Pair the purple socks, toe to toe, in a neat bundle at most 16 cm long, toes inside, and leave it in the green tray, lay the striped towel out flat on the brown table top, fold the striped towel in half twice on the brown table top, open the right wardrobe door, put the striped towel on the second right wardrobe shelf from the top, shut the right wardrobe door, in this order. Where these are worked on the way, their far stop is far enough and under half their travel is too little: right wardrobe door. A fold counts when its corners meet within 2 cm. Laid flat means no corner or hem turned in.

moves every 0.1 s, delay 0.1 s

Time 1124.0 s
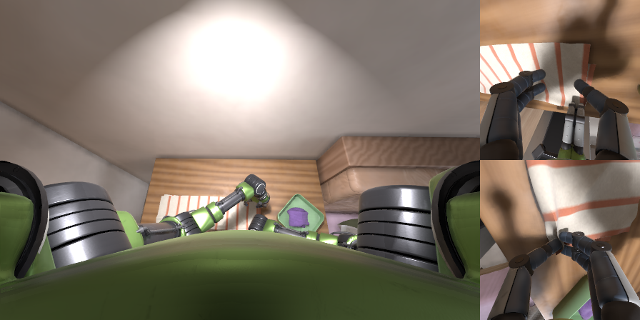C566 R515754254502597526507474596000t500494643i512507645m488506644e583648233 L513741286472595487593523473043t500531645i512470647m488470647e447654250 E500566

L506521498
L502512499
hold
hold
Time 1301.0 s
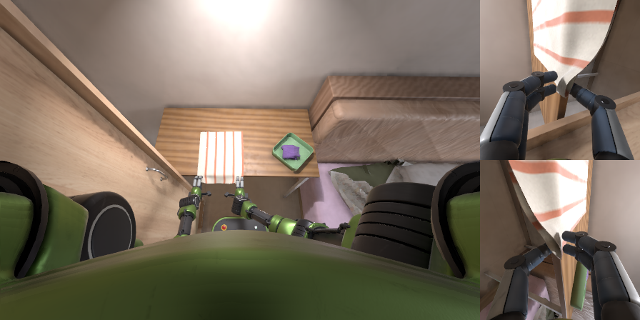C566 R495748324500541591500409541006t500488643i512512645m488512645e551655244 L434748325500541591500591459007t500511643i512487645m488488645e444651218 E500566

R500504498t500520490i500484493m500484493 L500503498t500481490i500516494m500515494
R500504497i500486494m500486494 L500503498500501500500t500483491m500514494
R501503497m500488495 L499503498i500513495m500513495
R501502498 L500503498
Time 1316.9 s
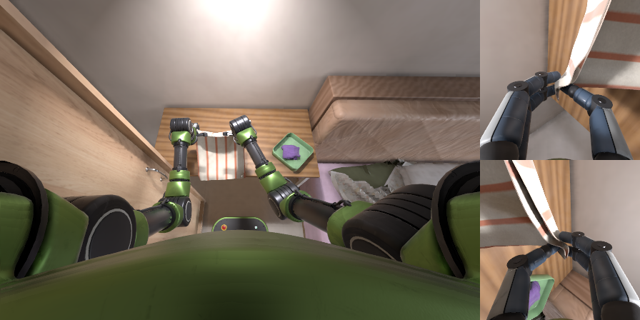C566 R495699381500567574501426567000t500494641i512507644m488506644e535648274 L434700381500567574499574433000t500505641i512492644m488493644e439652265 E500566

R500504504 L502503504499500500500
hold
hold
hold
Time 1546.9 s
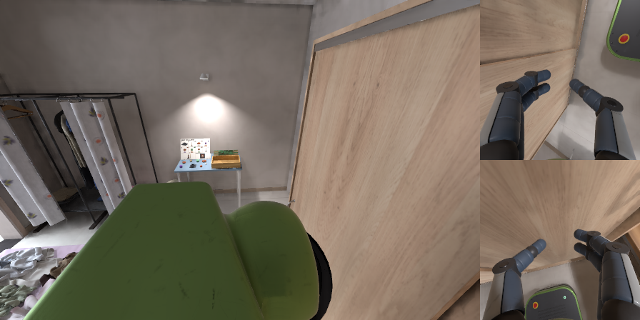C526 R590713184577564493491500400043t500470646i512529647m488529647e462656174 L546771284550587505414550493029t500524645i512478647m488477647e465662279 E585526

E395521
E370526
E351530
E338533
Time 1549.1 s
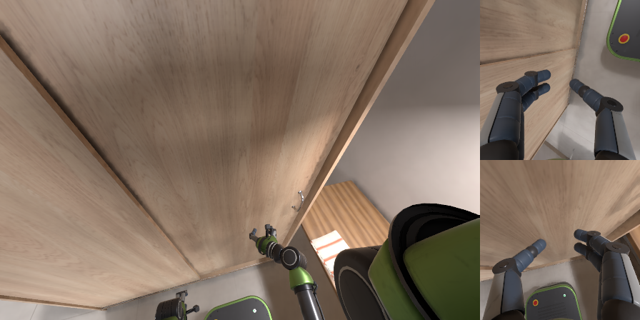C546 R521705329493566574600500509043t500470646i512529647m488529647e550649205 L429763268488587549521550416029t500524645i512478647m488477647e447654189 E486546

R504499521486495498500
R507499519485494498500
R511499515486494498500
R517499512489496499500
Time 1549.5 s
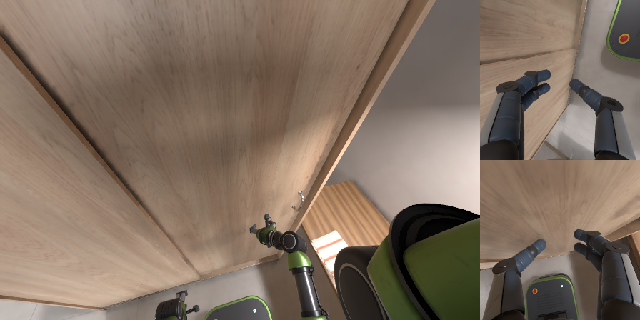C546 R521705335491576565599500514043t500470646i512529647m488529647e547654216 L429763268488587548521550416029t500524645i512478647m488477647e447654189 E486546

R524499510493498499500
R533499511
R540499512498500499500
R546499512
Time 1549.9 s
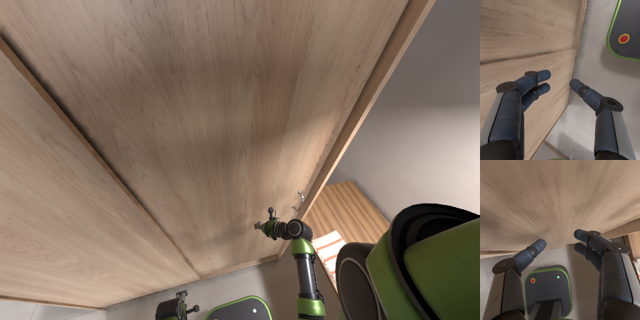C546 R528705338490582557598500518043t500470646i512529647m488529647e543657224 L429763268488587548521550416029t500524645i512478647m488477647e447654189 E486546

R549499512
R549499510499501500500
R548499509
R546501504499502500500
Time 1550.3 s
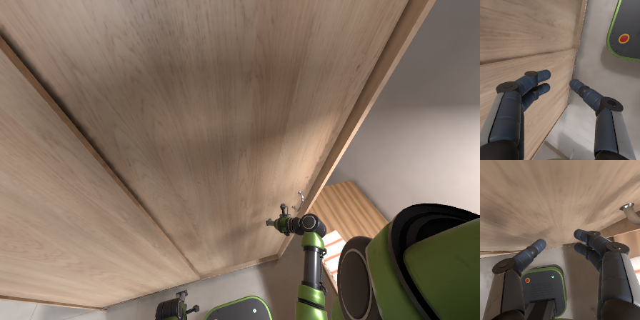C546 R542704342490582556598500518043t500470646i512529647m488529647e539659232 L429763268488587548521550416029t500524645i512478647m488477647e447654189 E486546

R545501500
R543501497499502499500
R540501494499502499500
R533500494
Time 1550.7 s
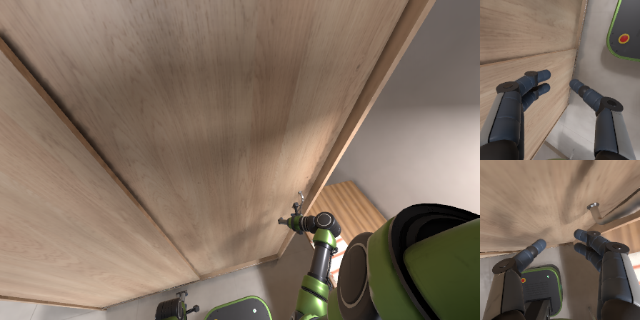C546 R556705343490582556599501517043t500470646i512529647m488529647e538661239 L429763268488587548521550416029t500524645i512478647m488477647e447654188 E486546

R526499494
R516499496
R509499498500501500500
hold
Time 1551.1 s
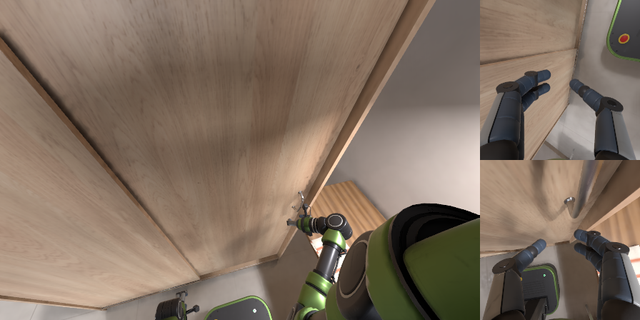C546 R566705341491583555599500515043t500470646i512529647m488529647e538661243 L429763268488587548521550416029t500524645i512478647m488477647e446654189 E486546

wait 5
R499499500
hold
hold
hold
hold
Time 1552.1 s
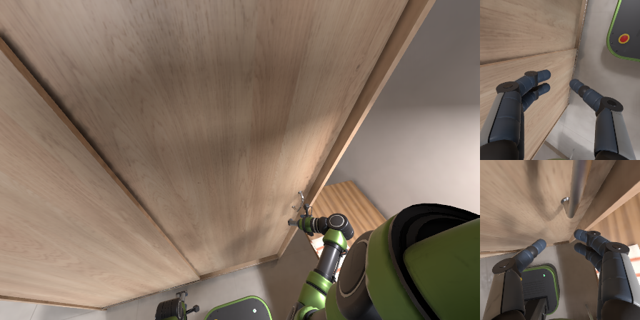C546 R566705341492583556599500515043t500470646i512529647m488529647e538661243 L429763268488587548521550416029t500524645i512478647m488477647e447654189 E486546

R500497499
R501494500
R502492500
R503492500
R503492500
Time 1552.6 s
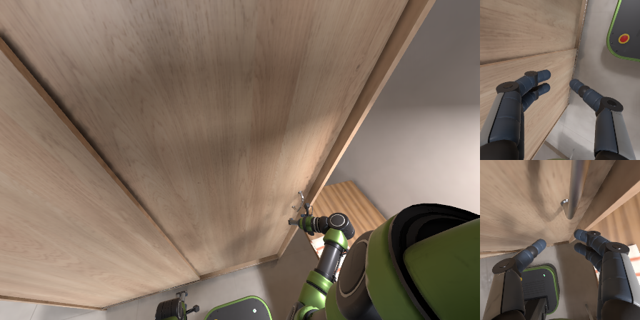C546 R567703341492583556599500515043t500470646i512529647m488529647e538661243 L429763268488587548521550416029t500524645i512478647m488477647e447654189 E486546

R502492500
R502492501
R502493501
R502492501i500499500m500499500
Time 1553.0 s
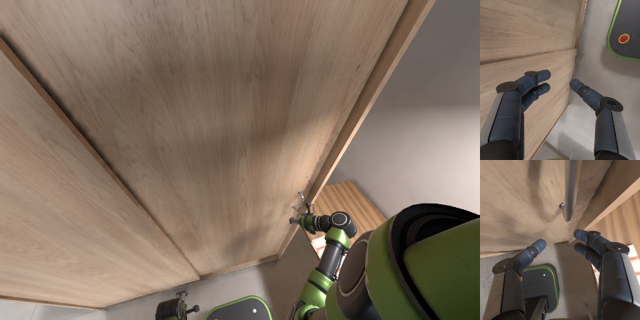C546 R568701342492583556599500515043t500470646i512529647m488529647e539661244 L429763268488587548521550416029t500524645i512478647m488477647e446654189 E486546

R503492500500501499500
R503492500
R503492500
R502492500
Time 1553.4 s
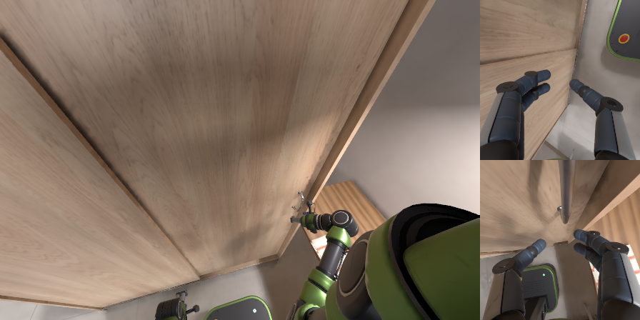C546 R568698342493583556599500514042t500470646i512529647m488529647e539661244 L429763268488587548521550416029t500524645i512478647m488477647e446654188 E486546

R502492500t500501500
R502492500
R502491500
R503491501
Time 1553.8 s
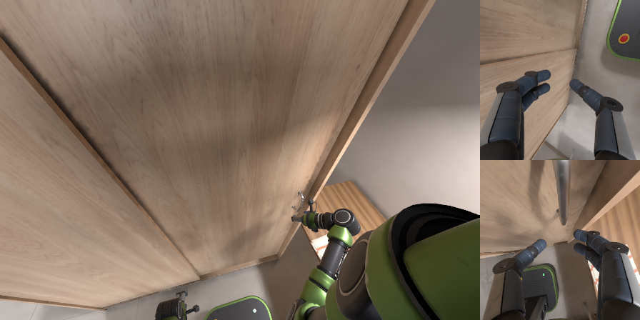C546 R569696342493583556599499514041t500470646i512529647m488529647e540662245 L429763268488587548521550416029t500524645i512478647m488477647e446654189 E486546

R503491501t500501500i500499500m500499500
R503492502
R502494502500501500500
R501495504
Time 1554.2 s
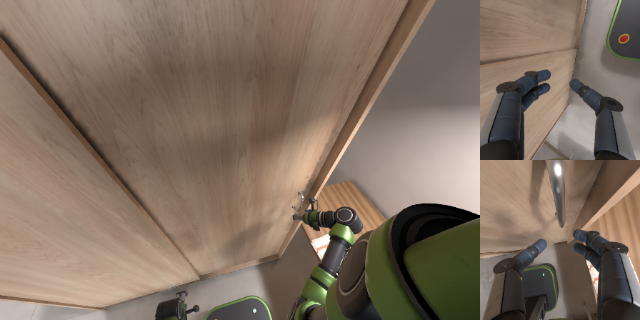C546 R570693343493583556599500514040t500471646i512528647m488528647e540662246 L429763268488587548521550416029t500524645i512478647m488477647e446654189 E486546

R500497505
R499498507
R499498507
R499498508i500499500
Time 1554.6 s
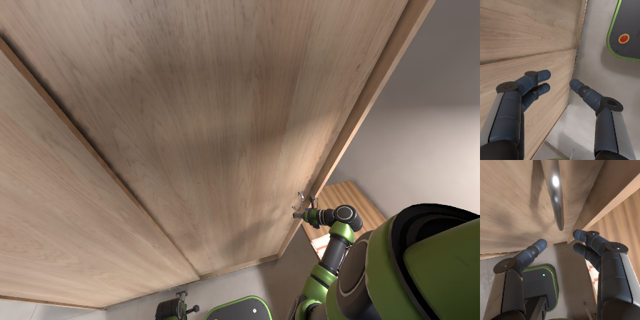C546 R570693344493583555599500513040t500471646i512528647m488528647e541662247 L429763268488587548521550416029t500524645i512478647m488477647e446654189 E486546

R498499508
R498499508
R498499507
R498499507
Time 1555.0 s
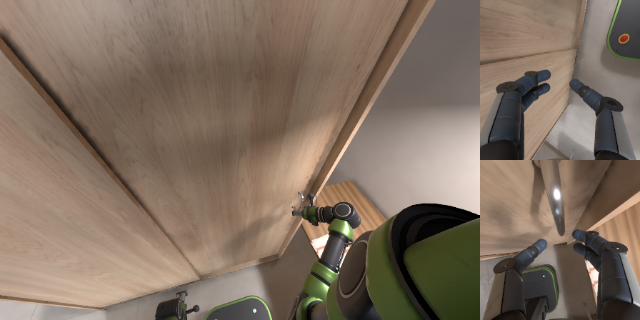C546 R570692347493583556599499513039t500471646i512527647m488528647e542662249 L429763268488587548521550416029t500524645i512478647m488477647e446654188 E486546

R498499507
R498499507
R498499507
R498499506
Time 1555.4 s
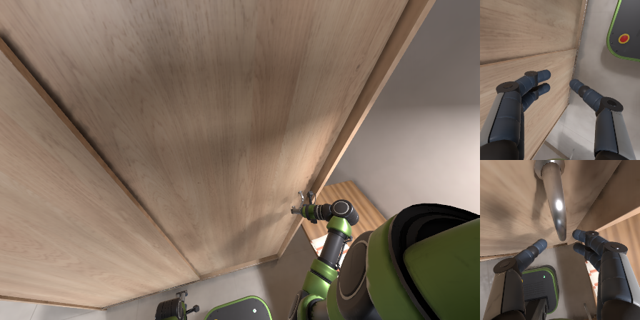C546 R569692349493583555599500513039t500471646i512527647m488528647e544662250 L429763268488587548521550416029t500524645i512478647m488477647e446654188 E486546

hold
hold
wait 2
R500500501t500501500i500499500m500499500
R501500502t500506499i500495499m500496499
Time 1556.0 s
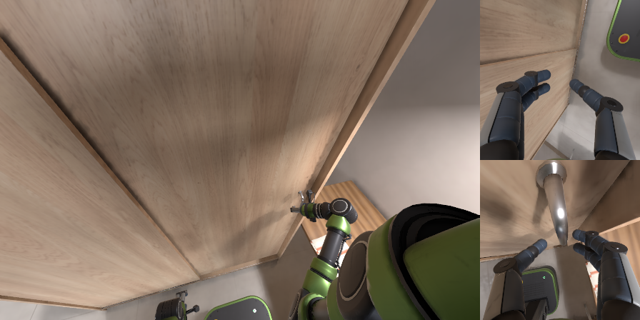C546 R569692351493583556599499513039t500471646i512527647m488528647e544662251 L429763268488587548521550416029t500524645i512478647m488477647e446654188 E486546

R502500503t500504500i500496500m500496500
R503499503t500505500i500495500m500495500
Rt500501500i500499500m500499500
Rt500511497i500492498m500492498
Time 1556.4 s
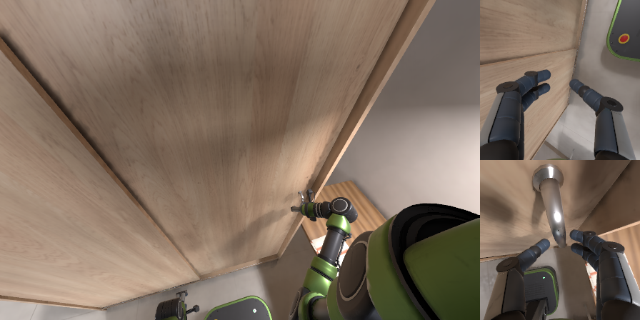C546 R569692352493583555599500513030t500476646i512523647m488524647e545662252 L429763268488587548521550416029t500524645i512478647m488477647e446654188 E486546

Rt500502500i500499500m500498500
R500499500t500505498i500496499m500496499
Rt500499501i500499501m500499501
Rt500504499i500497499m500497499
Rt500511497i500492498m500492498
Rt500501500i500499500m500499500
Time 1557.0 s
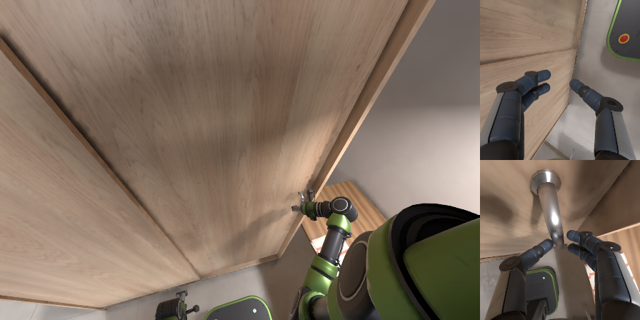C546 R570692352493583556599500513020t500482644i512518646m488519646e545662252 L429763268488587548521550416029t500524645i512478647m488477647e446654188 E486546

Rt500505499i500495499m500495499
Rt500494503i500500502m500500502
Rt500499501i500501501m500501501
Rt500505498i500496499m500496499
Rt500502500i500499500m500499500
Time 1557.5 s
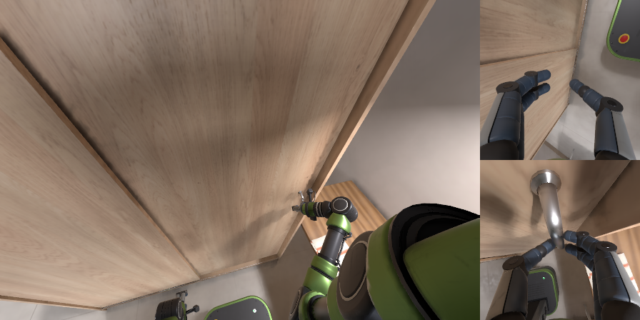C546 R570692352493583556599500513013t500484645i512514646m488515646e545662252 L429763268488587548521550416029t500524645i512478647m488477647e446654188 E486546

Rt500506498i500495498m500495498
Rt500497502i500502501m500502501
Rt500506497i500495498m500495498
Rt500514493i500489496m500489496
Rt500520489i500484493m500483493
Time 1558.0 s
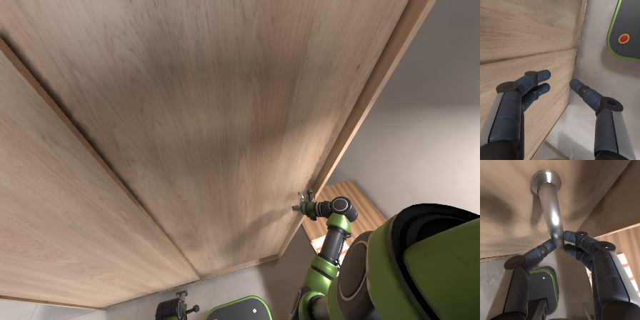C546 R570692352493583556599500513007t500488644i512512645m488513645e545662252 L429763268488587548521550416029t500524645i512478647m488477647e447654188 E486546

Rt500518491m500485494
Ri500492497m500484494
Ri500494497m500484493
hold
Rt500517491
hold
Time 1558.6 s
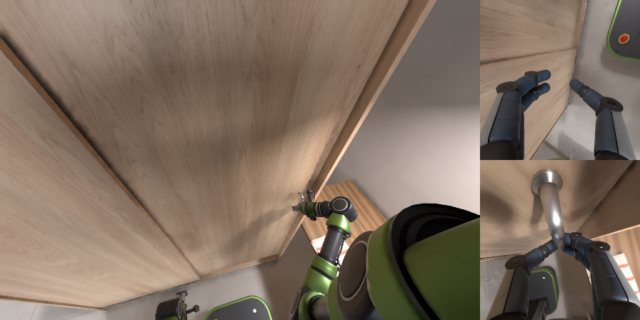C546 R570692352493583555599499513000t500491642i512503643m488511645e545662252 L429763268488587548521550416029t500524645i512478647m488477647e447654188 E486546

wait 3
R500499499i500492496m500485494
R498499498
R495499497
R492499496
R487499495
R482499494
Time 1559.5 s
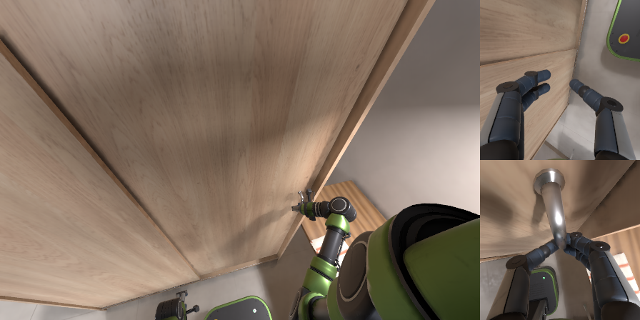C546 R568692352494583555599499513000t500492642i512504643m488512645e544662251 L428763268487587548521550416029t500524645i512478647m488477647e446654188 E486546

R476499492
R470499491
R465499489
R461499488
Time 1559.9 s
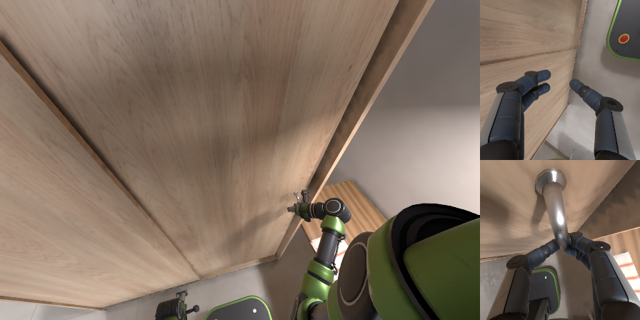C546 R562692350494583555599499512000t500493642i512504643m488513645e542662248 L428763268487587548521550416029t500524645i512478647m488477647e446654188 E486546

R459499487
R458499487
R457499487
R457499487
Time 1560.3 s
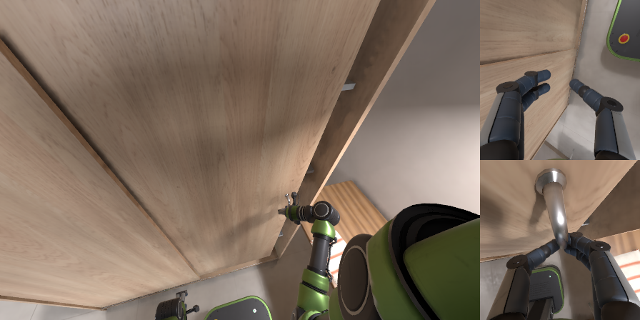C546 R550692347494583555599499512000t500493642i512504643m488513645e540661241 L429763268487587548521550416029t500524645i512478647m488477647e446654188 E486546

R457499487
R458499487
R458499487
R458499487
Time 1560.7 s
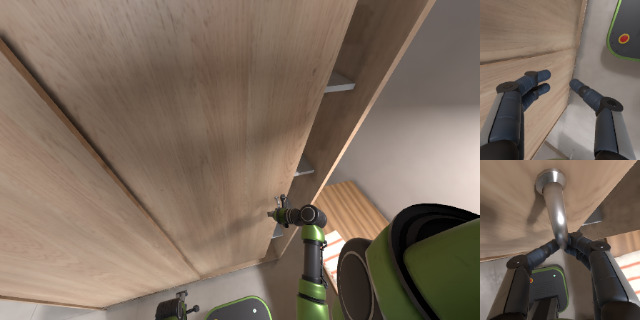C546 R538692344494583555599499512000t500493642i512504643m488513645e541660233 L429763268487587548521550416029t500524645i512478647m488477647e446654188 E486546

R457499486
R457499486
R457499486
R458499486
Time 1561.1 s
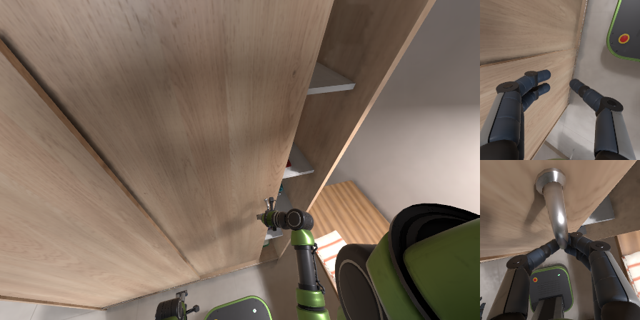C546 R525692341494583555599499512000t500493642i512504643m488513645e544659228 L429763268487587548521550416029t500524645i512478647m488477647e446654188 E486546

R458499486
R458499486
R458499486
R458498486
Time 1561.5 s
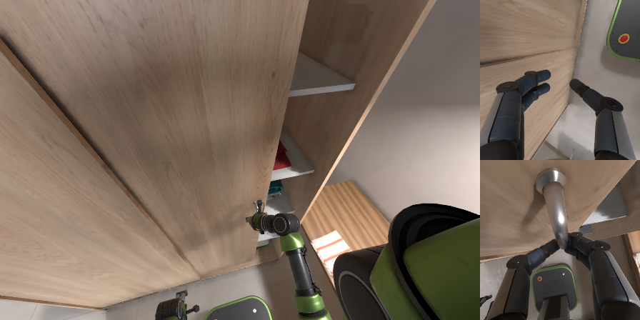C546 R513692338494583555599499512000t500493642i512504643m488513645e550658226 L429763268487587548521550416029t500524645i512478647m488477647e446654188 E486546

R458498486
R457499486
R457499485
R457498485
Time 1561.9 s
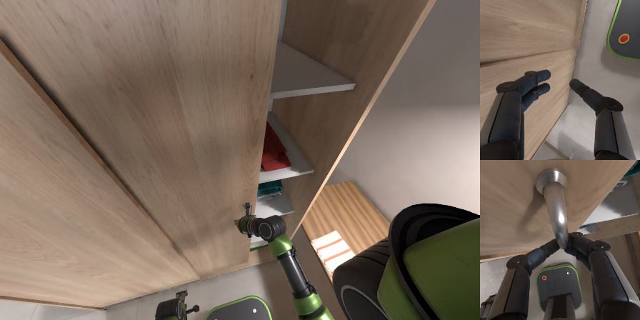C546 R500692335494583555599499512000t500493642i512504643m488513645e556658228 L429763268487587548521550416029t500524645i512478647m488477647e446654188 E486546

R457498486
R458498486
R458498486
R458499486
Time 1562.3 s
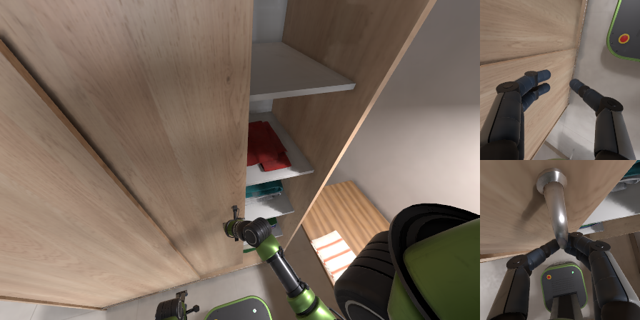C546 R487692332494583555599499512000t500493642i512504643m488513645e559659233 L429763268488587548521550416029t500524645i512478647m488477647e446654188 E486546

R458498486501500501500
R457498486
R457498486
R457498486500501501500
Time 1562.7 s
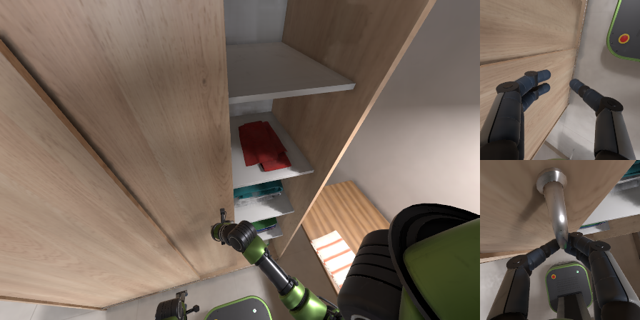C546 R475692329494583556599499512000t500493642i512504643m488513646e558660240 L429763268487587548521550416029t500524645i512478647m488477647e446654188 E486546

R459498486
R462498487
R466498488
R471498490
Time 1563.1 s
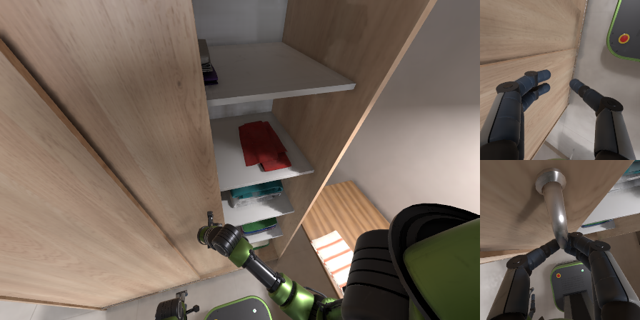C546 R463692326495583556599499511000t500493642i512504643m488513646e553662247 L429763268488587548521550416029t500524645i512478647m488477647e447654188 E486546

R476498491
R481498492
R486498494
hold
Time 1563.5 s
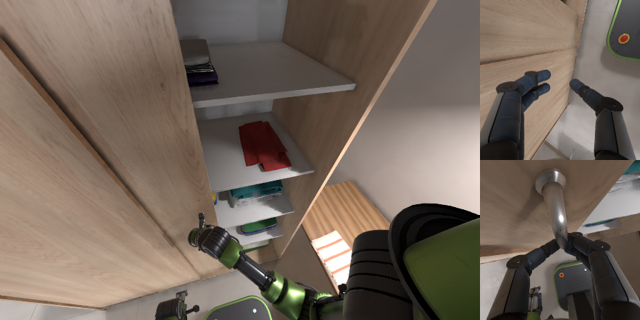C546 R456692324495583556599499511000t500493642i512504643m488513646e549662250 L429763268488587548521550416029t500524645i512478647m488477647e447654188 E486546

hold
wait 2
R500498497
R498498496
R496498496
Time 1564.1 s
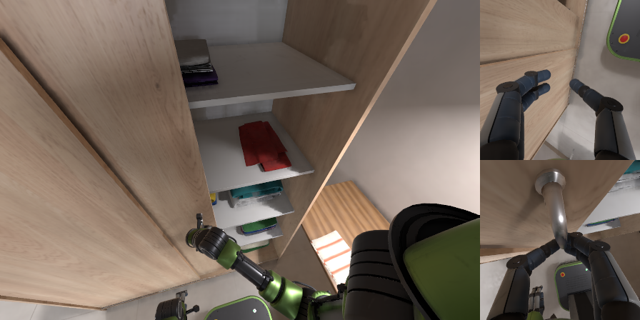C546 R454692324494583555599499511000t500493642i512504643m488513646e547662251 L429763268488587548521550416029t500524645i512478647m488477647e447654188 E486546

R493498495
R491497494t500515492i500490495m500481493
R490498494
R490498494
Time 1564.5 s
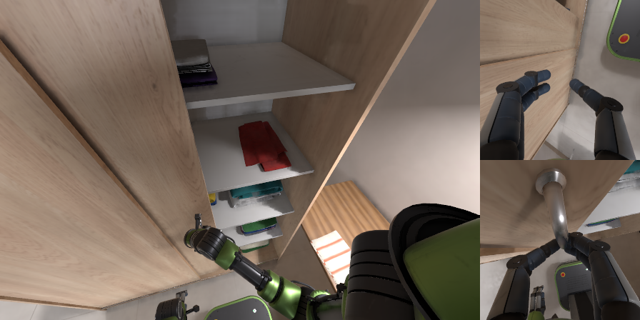C546 R452692323495583555599499511000t500493642i512504644m488513646e546662252 L429763268488587548521550416029t500524645i512478647m488477647e446654188 E486546

R491498494
R492498495
R492499495
R492499496
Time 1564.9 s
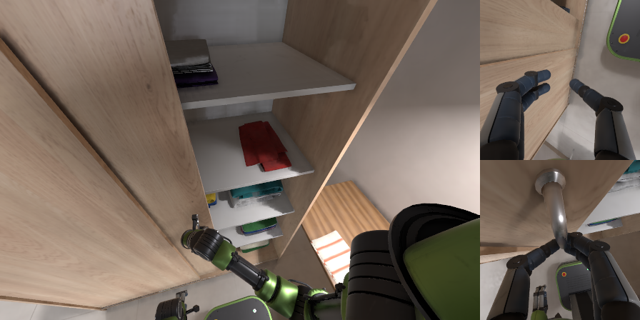C546 R450692322494583555599499511000t500493642i512504644m488513646e545662253 L429763268488587548521550416029t500524645i512478647m488477647e447654188 E486546

R492498496
R492498496
R491498496
R490498495
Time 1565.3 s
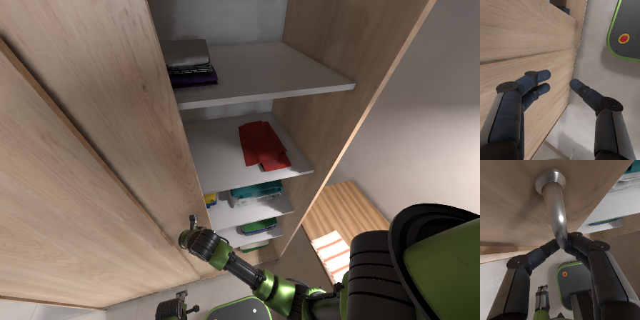C546 R447692322495583555599499511000t500493642i512504644m488513646e543662254 L429763268488587548521550416029t500524645i512478647m488477647e447654188 E486546

R490498495
R491498495
R491498495
R492498495
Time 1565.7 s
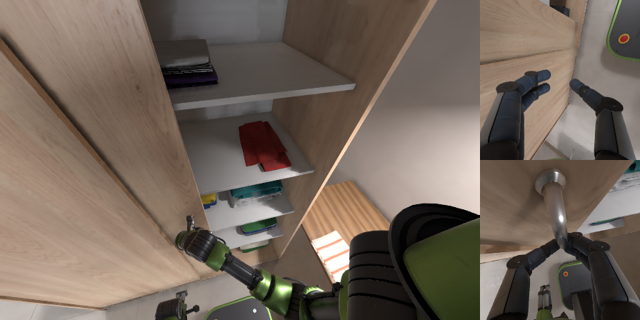C546 R445692321495583555599499511000t500493642i512504644m488513646e541662254 L429763268488587548521550416029t500524645i512478647m488477647e447654188 E486546

R492498496
R492498496
R491498496
R491498496
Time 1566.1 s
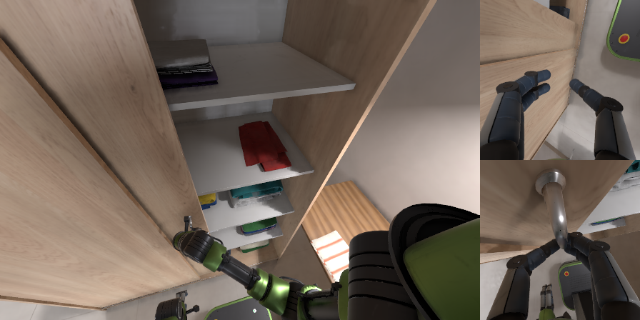C546 R442692321495583555599499511000t500493642i512504644m488513646e540662255 L429763268488587548521550416029t500524645i512478647m488477647e447654188 E486546

R490498496
R490498496
R490498495
R491498495
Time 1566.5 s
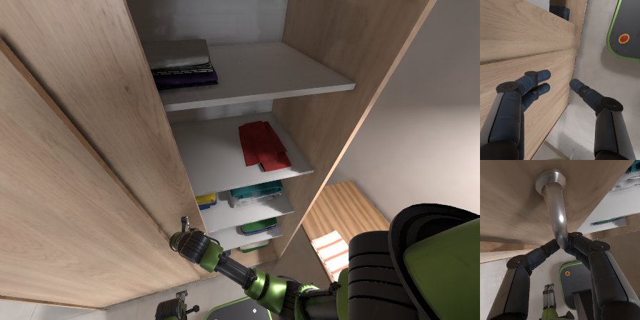C546 R440692320495583555599499511000t500493642i512504644m488513646e538662256 L429763268488587548521550416029t500524645i512478647m488477647e447654188 E486546

R491498495
R491498495
R491498495
R491498496
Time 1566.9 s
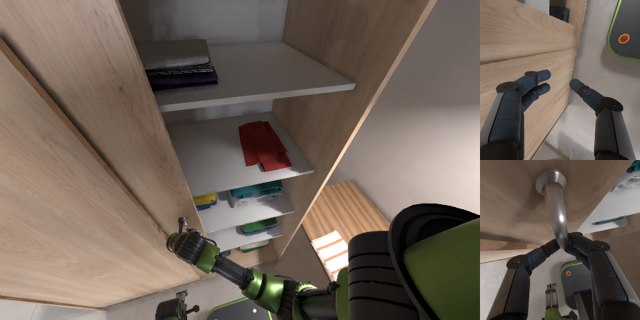C546 R437692319495583555599499511000t500493642i512504644m488513646e536661257 L429763268488587548521550416029t500524645i512478647m488477647e447654188 E486546

R492498496
R492498496
R493498496
R493498496
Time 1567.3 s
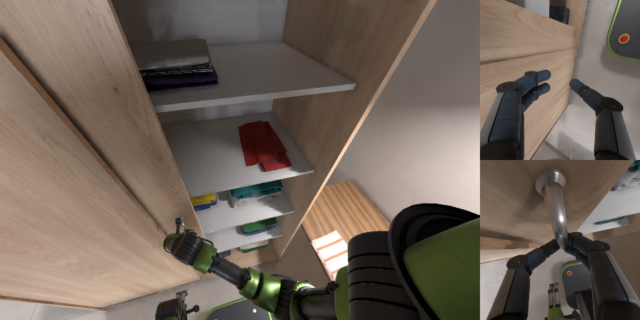C546 R435692319495583555599499511000t500493642i512504644m488513646e534661257 L429763268488587548521550416029t500524645i512478647m488477647e447654188 E486546

R492498496
R491498495
R490498495
R490498495
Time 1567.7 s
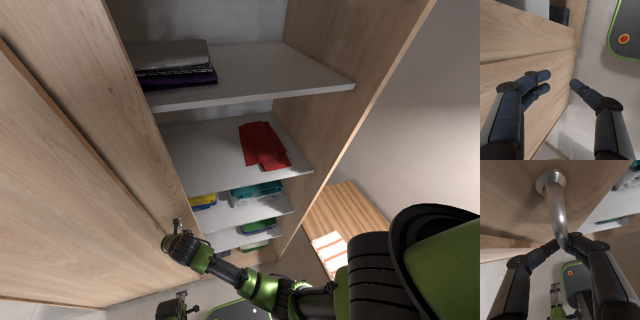C546 R433692318495583555599499511000t500493642i512504644m488513646e532661258 L429763268488587548521550416029t500524645i512478647m488477647e447654188 E486546

R491498495
R491498495
R492498495
R493498496
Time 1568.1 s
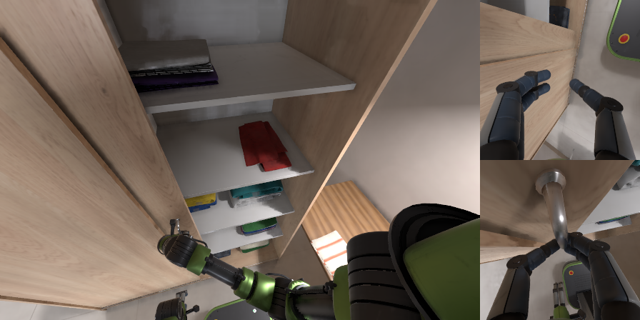C546 R430692318495583555599499511000t500493642i512504644m488513646e530661258 L429763268488587548521550416029t500524645i512478647m488477647e447654188 E486546

R495498496
hold
hold
hold
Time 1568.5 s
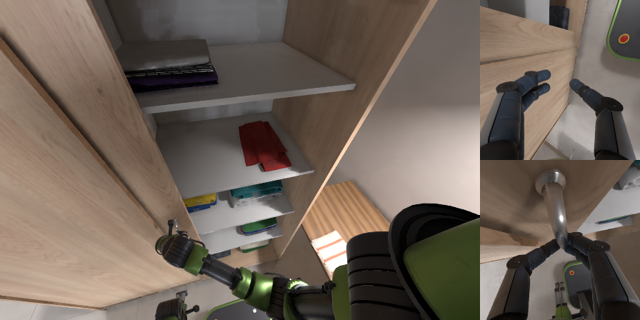C546 R428692317495583555599499511000t500493642i512504644m488513646e529660259 L429763268488587548521550416029t500524645i512478647m488477647e447654188 E486546

hold
R499498497
R497498497
R496498496t500516492m500480492
R494498497
R493498497
R493498497
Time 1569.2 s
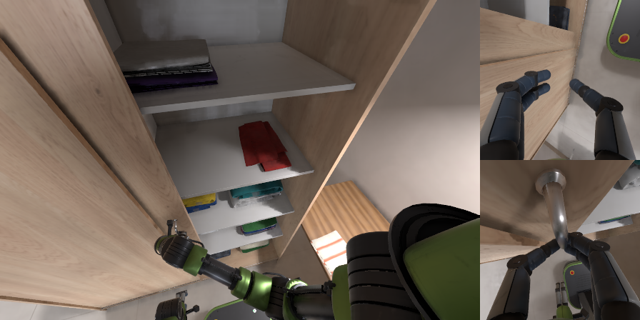C546 R427692317495583555599499511000t500493642i512504644m488513646e528660259 L429763268488587548521550416029t500524645i512478647m488477647e447654188 E486546

R492498497
R491498497i500488494m500479491
R490498496
R500499499500500500500
